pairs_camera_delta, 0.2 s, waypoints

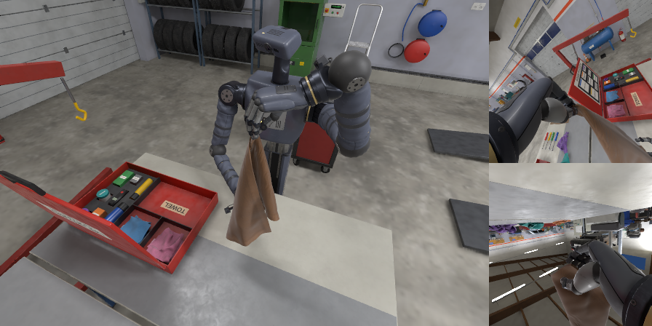R -31 273 928, -35 14 -93, 61 79 -11, 33, tips 15 23 124, 21 71 126, 4 71 126, -12 71 122, -28 73 109. L 25 -81 536, -38 67 64, 92 31 22, 0, tips 15 -39 125, 17 -51 125, 4 -47 126, -13 -47 122, -28 -49 109. Base. Camera 982, 1 -74 -67

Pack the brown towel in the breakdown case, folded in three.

R: grip=-11 thumb thumb_x=+0 thumb_y=+4 thumb_z=+0 index index_x=+0 index_y=-7 index_z=+0 middle middle_x=+0 middle_y=-6 middle_z=+0 ring ring_x=+0 ring_y=-4 ring_z=+0 little little_x=+0 little_y=-4 little_z=+0 | L: position x=+0 y=+0 z=+0 thumb thumb_x=+3 thumb_y=-25 thumb_z=-11 index index_x=+2 index_y=+15 index_z=-5 middle middle_x=+1 middle_y=+6 middle_z=-3 ring ring_x=+0 ring_y=+0 ring_z=+0 little little_x=+0 little_y=+0 little_z=+0 | base forward=+0 left=+0 turn_left=+0.0
